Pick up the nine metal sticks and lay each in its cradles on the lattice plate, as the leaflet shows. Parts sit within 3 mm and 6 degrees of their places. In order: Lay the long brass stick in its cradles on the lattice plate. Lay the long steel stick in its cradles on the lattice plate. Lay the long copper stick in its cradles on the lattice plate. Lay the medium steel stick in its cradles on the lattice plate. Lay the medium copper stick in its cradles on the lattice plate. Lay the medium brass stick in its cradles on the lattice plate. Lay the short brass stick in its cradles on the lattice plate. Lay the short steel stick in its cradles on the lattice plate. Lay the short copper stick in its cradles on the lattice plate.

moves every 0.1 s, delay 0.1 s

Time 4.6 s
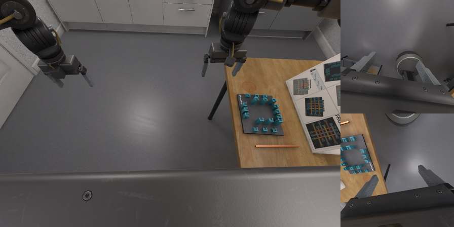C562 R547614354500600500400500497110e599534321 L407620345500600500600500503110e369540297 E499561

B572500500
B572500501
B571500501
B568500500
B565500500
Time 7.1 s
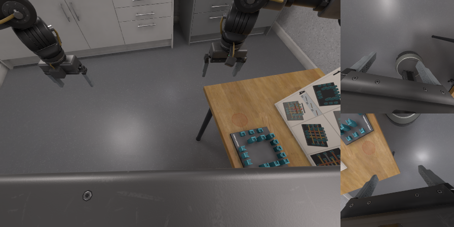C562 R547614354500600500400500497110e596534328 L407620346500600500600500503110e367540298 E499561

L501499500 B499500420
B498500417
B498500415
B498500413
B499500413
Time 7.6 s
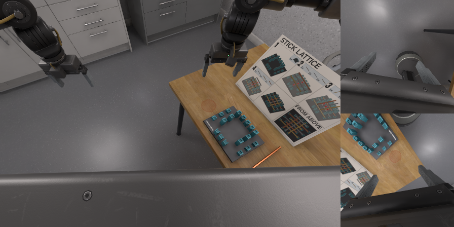C562 R548614354500600500400500497110e596534328 L407620346500600500600500503110e366540297 E499561

B499500413
L500500500 B498500413
B498500414
B498500418
B498500420
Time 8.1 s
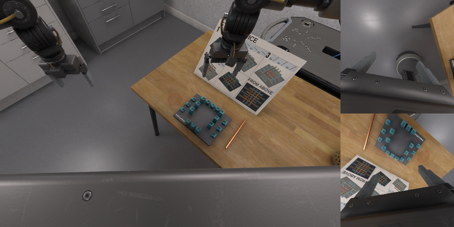C562 R548614354500600500400500497110e596534328 L407620346500600500600500503110e367540298 E499561

B498500424
B499500429
B499500434
R499500500 B499500440
L499500499 B499500446
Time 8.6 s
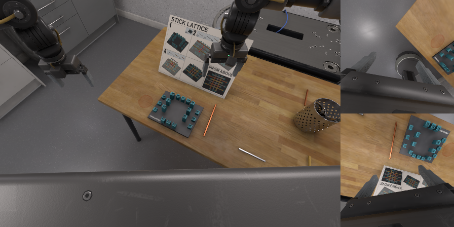C562 R548614354500600500400500497110e597534327 L407620346500600500600500503110e367540299 E499561

B499500453
B499500461
B499500468
R499500500 B499500475
L499500499 B500500484
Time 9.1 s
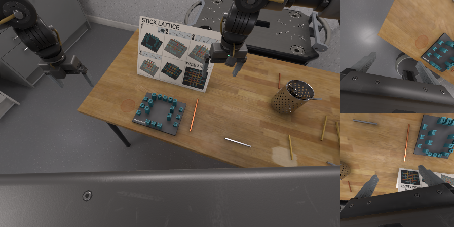C562 R547614354500600500400500497110e598534326 L407620346500600500600500503110e368540300 E499561

R498500500 L498500499 B500500492
hold
hold
R500499500
hold
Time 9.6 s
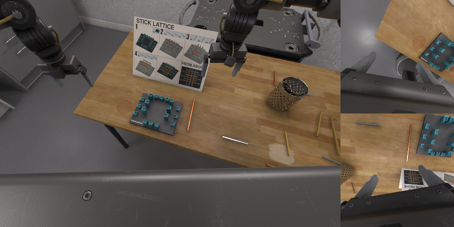C562 R547614354500600500400500497110e599535325 L407620346500600500600500503110e369540301 E499561

hold
hold
hold
R500501500 L500501500
R500506500e500507500 L500506500e500507500
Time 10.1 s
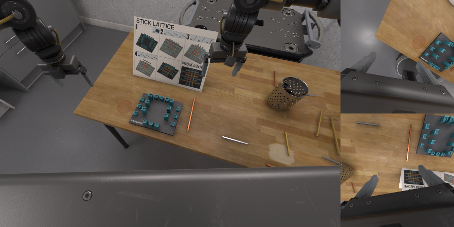C562 R547614354500600500400500497110e599534325 L407620346500600500600500503110e369540301 E499561

R500515500e500515500 L500515500e500515500
R500522500e500522500 L500522500e500522500
R500524500e500523500 L500524500e500523500
R500521500e500521500 L500521500e500521500
R500514499e500515500 L500514499e500515500
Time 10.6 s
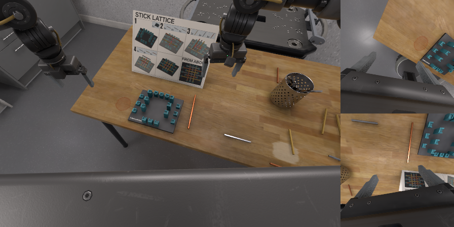C562 R547615354500600500400500497110e599534325 L407621345500600500600500503110e369539301 E499561

hold
hold
hold
L500500500
hold
E499499
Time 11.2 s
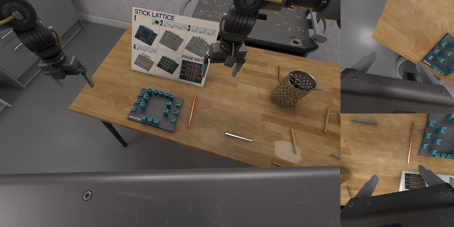C562 R547614354500600500400500497110e599535325 L407621345500600500600500503110e369540301 E499561

E484494
E456484
E427473
E412467
E418469
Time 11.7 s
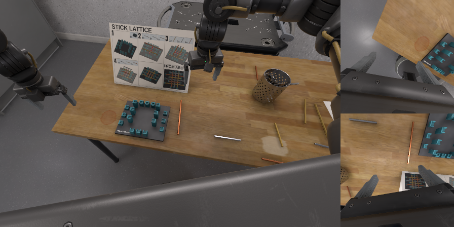C558 R524616359500600500402500479110e579536341 L387622325500600500598500521110e358542275 E488557

E444479
hold
hold
hold
hold
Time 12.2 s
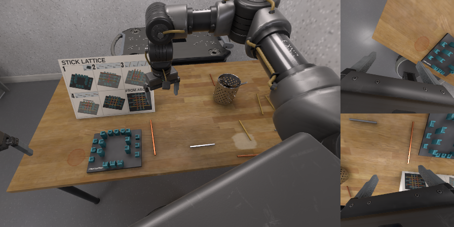C553 R491618359500600500410500456110e550538355 L367624293500600500590500544110e351544237 E474552

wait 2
R506501500500500500460
R514502500500500500460e514496500
R527505500500500500460e525489499
R538507501500501500460e533483497
R549509501500502500460e542482495
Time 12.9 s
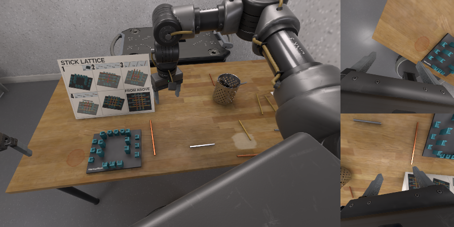C553 R499619359500600500410500456074e555536355 L367624293500600500590500544110e351544237 E474552

R556511502500503500460e548485493
R559512502500504500500e553493491
R559512502499504500500e555501489
R559511504499504500500
R559511506500504500500
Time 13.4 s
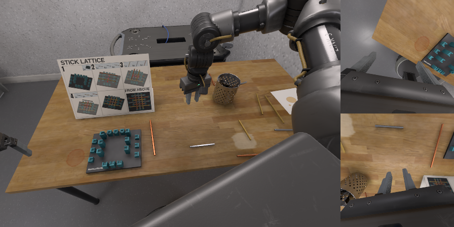C553 R526624361500600500408500461030e579531351 L367623293500600500590500544110e351543237 E474552

R560512507500504500500
R560512508500504500500
R560512508500504499500
R558512508500504499500
R558512509500504499500
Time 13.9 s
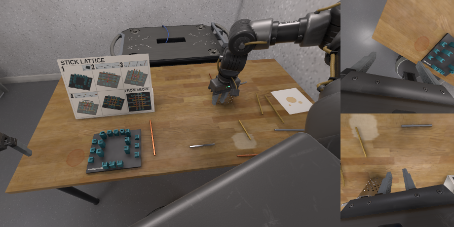C553 R556630365500600500405500467030e605538342 L367623293500600500590500544110e351543237 E474552

R558512509500504500500
R558513510500504500500
R557514511501505500500
R557514512501505499500e520507481
R557514513500504499500
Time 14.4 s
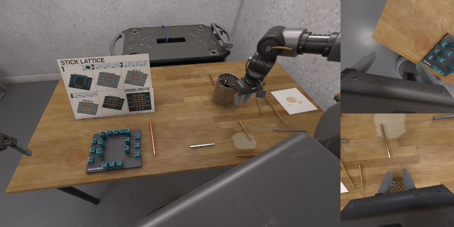C553 R585637370499600500403499475030e622544329 L367623293500600500590500544110e351543237 E474552

R557513514500504500500
R558514513500504500500
R557514514501504499500
R556515515501504499500
R555516516501504499500e496512506
